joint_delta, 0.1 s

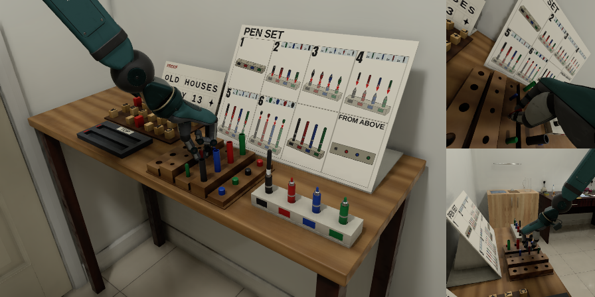R joints 6 32 118 -7 0, 594 -37 857, 0 0 -100, 100 -9 0, 0, tips 15 38 124, 16 56 126, 7 44 64. Torso joints 605. Camera 322 -692 1257, 39 78 -48, 88 -48 -7

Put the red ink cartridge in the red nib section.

R501475500525499500t501513495i502487495m500501498
